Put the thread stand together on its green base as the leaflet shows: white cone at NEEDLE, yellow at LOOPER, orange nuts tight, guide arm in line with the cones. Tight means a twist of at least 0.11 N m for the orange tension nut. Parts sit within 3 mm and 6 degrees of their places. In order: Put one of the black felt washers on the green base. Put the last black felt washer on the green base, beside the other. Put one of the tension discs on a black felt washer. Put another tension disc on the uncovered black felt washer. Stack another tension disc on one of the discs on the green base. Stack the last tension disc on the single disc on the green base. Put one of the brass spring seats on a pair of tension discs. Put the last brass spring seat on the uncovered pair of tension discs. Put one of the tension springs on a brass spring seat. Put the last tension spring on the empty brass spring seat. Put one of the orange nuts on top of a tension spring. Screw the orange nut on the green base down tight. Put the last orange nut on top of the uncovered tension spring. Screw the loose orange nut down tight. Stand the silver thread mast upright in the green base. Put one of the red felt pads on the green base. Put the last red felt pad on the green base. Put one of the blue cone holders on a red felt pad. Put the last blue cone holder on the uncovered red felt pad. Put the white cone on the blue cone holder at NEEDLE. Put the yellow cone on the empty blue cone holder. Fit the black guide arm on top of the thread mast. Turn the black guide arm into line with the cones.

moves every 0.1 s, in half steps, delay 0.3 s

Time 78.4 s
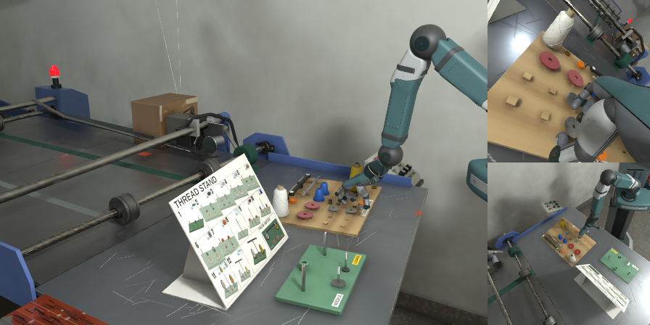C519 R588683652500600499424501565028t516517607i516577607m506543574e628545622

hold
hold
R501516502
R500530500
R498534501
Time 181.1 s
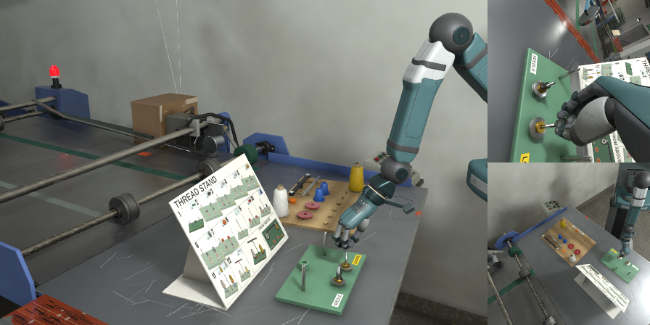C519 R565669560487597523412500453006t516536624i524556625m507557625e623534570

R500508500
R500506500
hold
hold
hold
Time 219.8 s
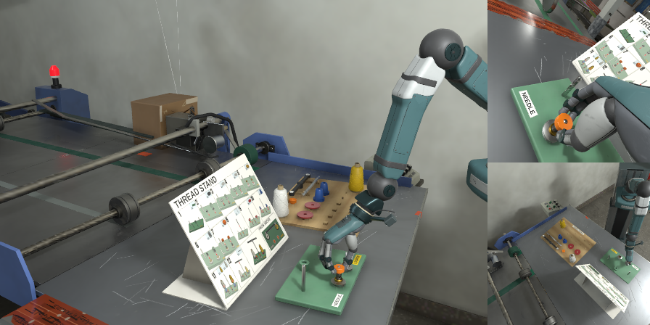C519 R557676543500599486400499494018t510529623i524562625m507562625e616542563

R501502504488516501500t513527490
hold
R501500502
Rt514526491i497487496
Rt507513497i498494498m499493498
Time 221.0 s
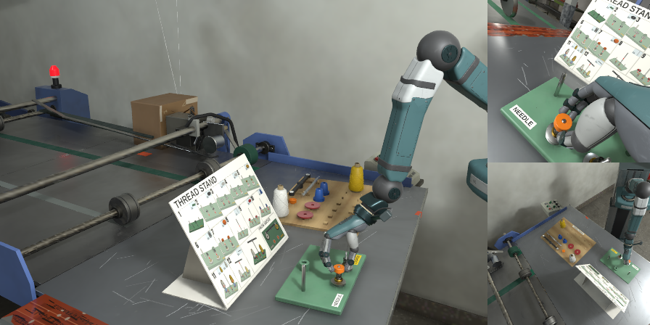C519 R557676544494594468402500519023t509527623i525565625m507565625e615544564

R501482504t502501500i500499500m500499500
R499454511
R496436534502504499500
R494436564504510499500
R491450591506512498500
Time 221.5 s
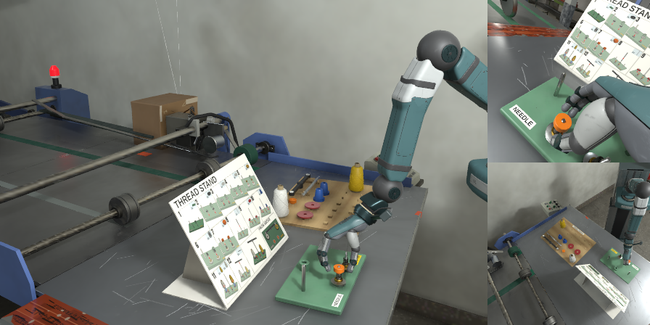C519 R557675544494594468402500519039t514520624i524573625m507574625e615543565

R488466604508514500500
R488482611508516498500
R489492615508516498500
R487498617510516497500
R487500617510514497500
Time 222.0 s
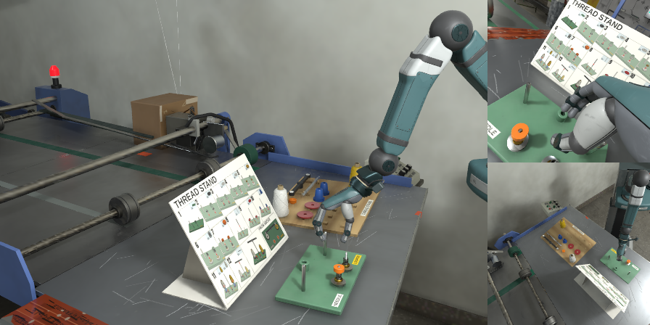C519 R555661561491596473404499528037t515520624i524573625m507573625e625532574

R487502617510514497500
R488504619508514498500
R488504619508514498500
R487502617507514496500
R489502617507512496500
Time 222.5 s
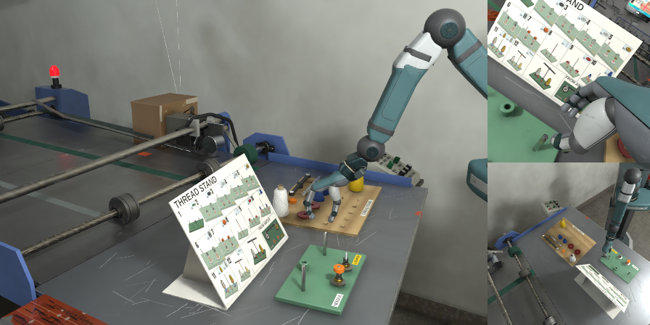C519 R552661590490598481408499540037t515520624i524573625m507573625e625532586

R489502617507512496500
R490502618507510496500
R489504617507510496500
R489504617507510496500
R489502617507508496500
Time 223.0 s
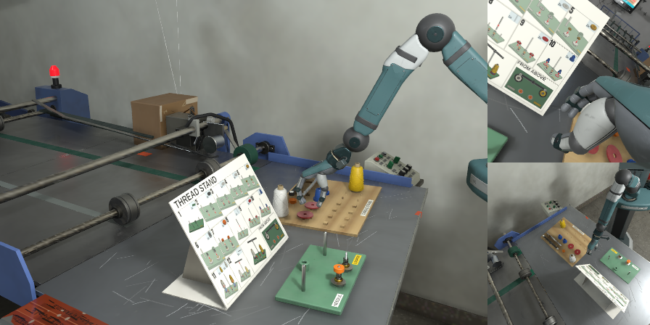C519 R548661619491599488414499551037t515520624i524573625m507573625e624536598

R489504617507508496500
R491508616507506496500
R491514614507506494500
R490520612505506495500
R490532606505504497500
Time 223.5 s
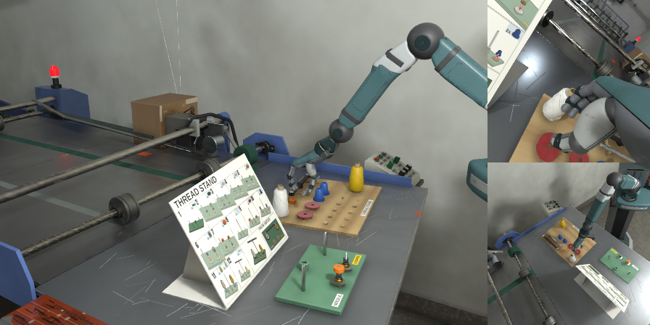C519 R544662649495600494418499558037t515520624i524573625m507573625e622543611

R490546598505504497500
R492554572
R497558544504502499500
R499544521
R502522506
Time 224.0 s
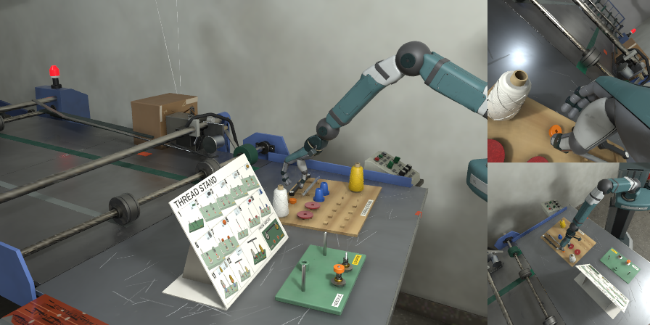C519 R541669677500600498421501561037t515520624i524573625m507573625e619558624

hold
hold
R500502500
R500520500
R500538500
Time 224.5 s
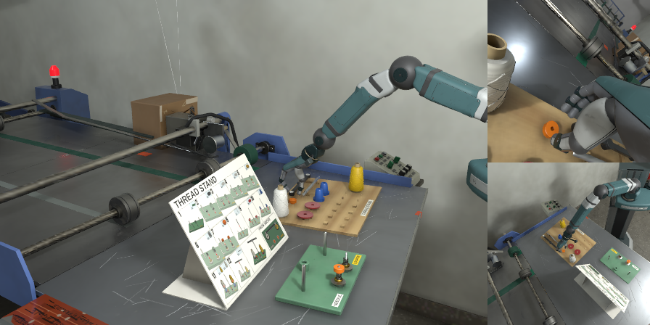C519 R541678683500600500421500562037t515520624i524573625m507573625e617566628

R500544500
R500538500
R500520500
hold
hold
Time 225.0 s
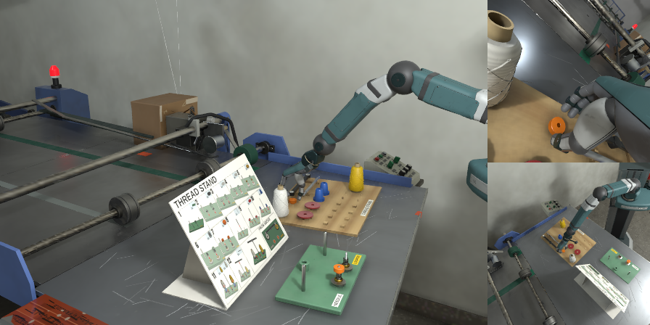C519 R541685683500600500421500562037t515520624i524573625m507573625e616571629

Rt500505500i500496500m500495500
hold
Ri500495500m500495500
Rt500504500i500495500m500495500
Rt500504500m500495500
Rt500504500i500495500m500495500
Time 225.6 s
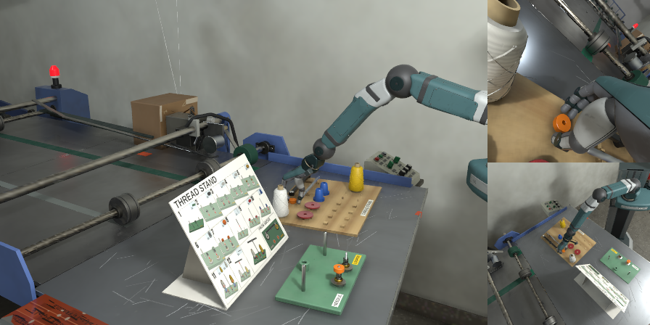C519 R541687683500600500421500562031t515524624i524570625m507570625e615573629

Rt500499500i500495500m500495500
Rt500502500i500499500m500499500
Rt501507498i499499499m499498498
Rt501513497i499498499m499498498
Rm500496498
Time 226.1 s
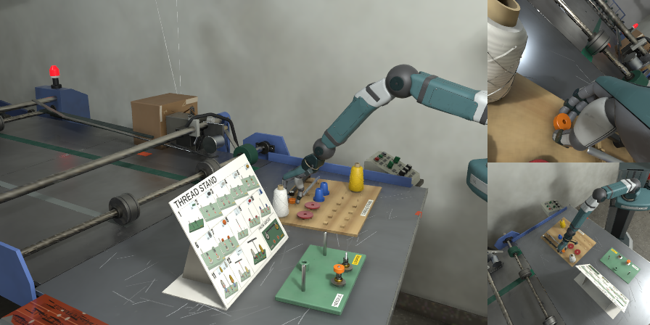C519 R541687683500600500421500562023t515526625i524564626m507564626e615573629

Ri499495499
Rm500495499
Ri499494498
hold
R502496499
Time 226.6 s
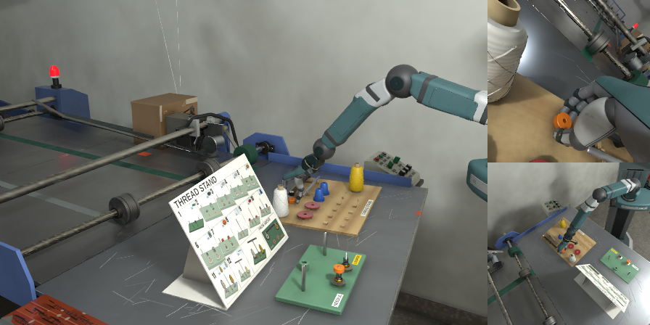C519 R541687683500600500421500562021t515529624i524565625m507564625e615573629

R501476496
R503454487500498500500
R516448457500496500500
R530458426500492500500
R540472407500490500500
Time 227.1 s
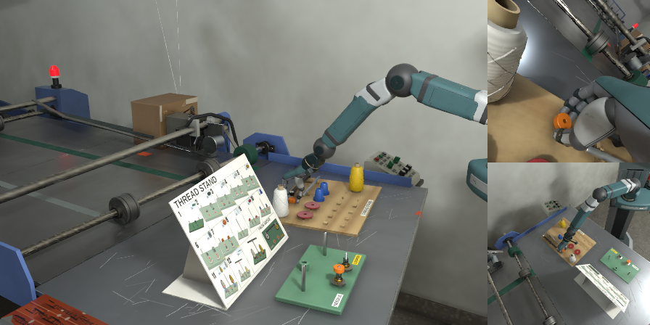C519 R541686682500600500421500562021t515529624i524565625m506563625e615571629

R545482402499490498500
R548488401498490499500
R550490398498490499500
R547490397498488499500
R545488395499488498500
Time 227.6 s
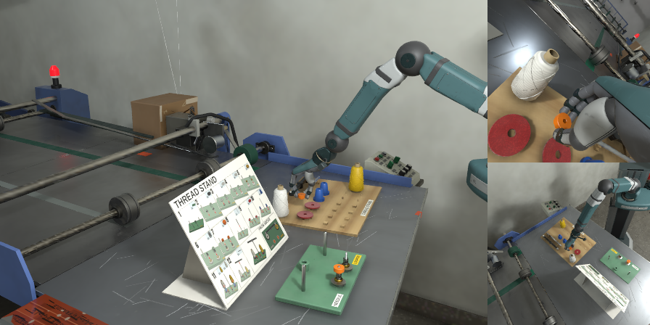C519 R549676665500600501418499557021t515529624i524565625m506563625e619554620

R541488394500486500500
R536488393500484500500
R527488390499482498500
R520488387498480499500
R513488385498478499500
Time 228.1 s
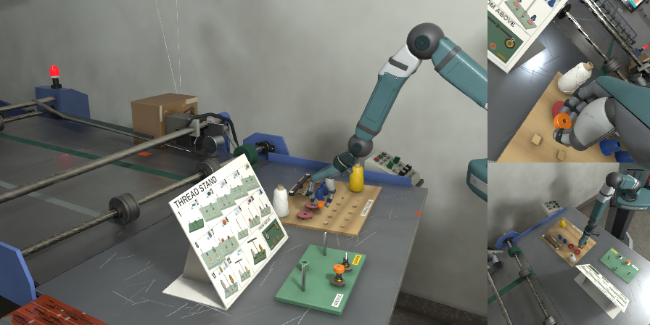C519 R561673639499600501412499548021t515529624i524565625m506563625e623541609

R507488386499476498500t499509498m500495498
R501488384499474498500
R494488384500474500500
R490488383498472501500
R488488383498472501500
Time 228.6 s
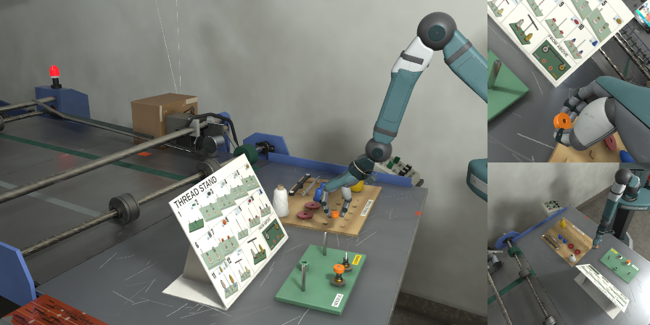C519 R567669611500600501405500530020t515528624i524565625m506563625e625534596

R488488383498472501500
R490490383498472501500
R493496388500474500500
R496504400499476498500
R498520428498484499500
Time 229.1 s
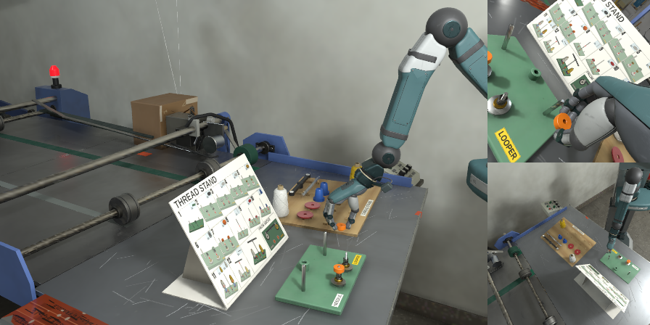C519 R566666583500600501400500506021t514528624i524564625m506563625e626531582

R500530459498492501500
R501524481t501508498i500497499m500496498
Rt501507499i500497500m500497499
hold
hold
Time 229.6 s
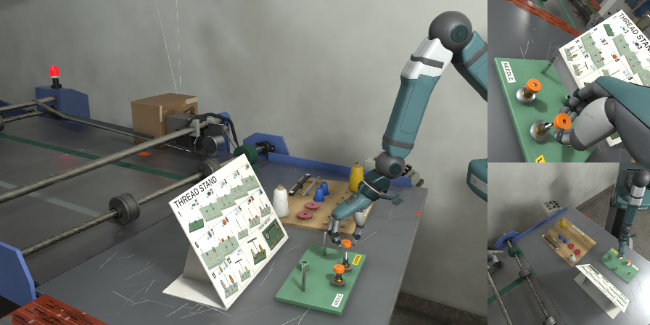C519 R565669563500600500401500489021t514528624i524564625m506563625e623534573

Rt500507498
hold
R500500500
R501504502
R501508502
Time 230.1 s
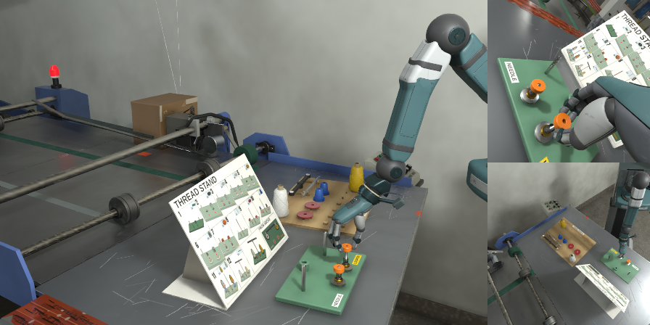C519 R565670562500600500401500489021t515528625i524565626m506563625e622534572

R499510502
R498510501
R500506500
hold
hold
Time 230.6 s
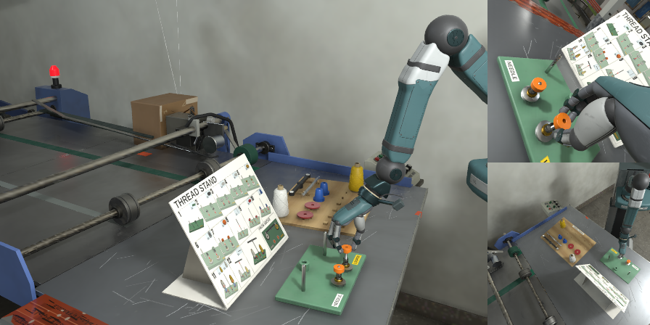C519 R565672562500600500401500489021t514528624i524565626m506563625e621535572

R500512500
R500520500
R500518500
hold
Rt501508498i499497499
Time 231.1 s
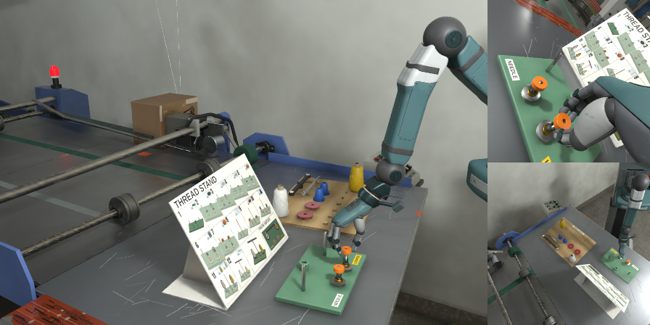C519 R565673562500600500401500489021t514528624i524565626m506563625e620537572

Rt502509498i499496499
Rt501507499i499497499
Rt500502500i500499500m500499500
Rt500499500i500501500m500501500
Rt500497500i500504500m500504500
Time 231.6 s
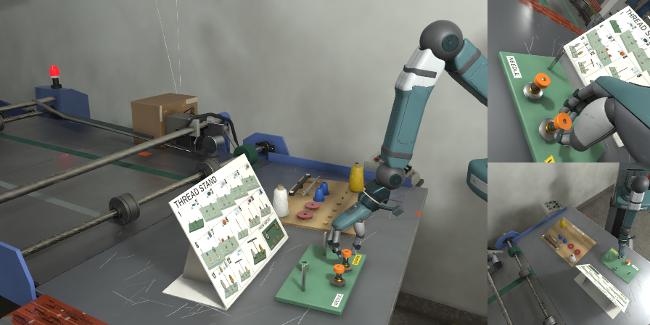C519 R565675562500600500401500489021t514528624i524564625m506563625e618538572

Rt500495500i500506500m500506500
Rt501492500i500509500m500509500
Rt501495500i500506500
Rt501498500i500503500
hold
hold
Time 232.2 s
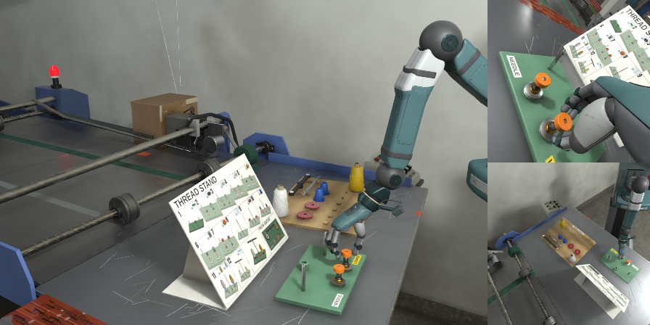C519 R565675562500600500401500489035t514521624i524572626m506570625e618538572

R501500496500498500500
R503498472500492500500
R509498454500488500500
R518498481500496500500
R525500523500506500500
R514500554500514500500
R502502562500516500500
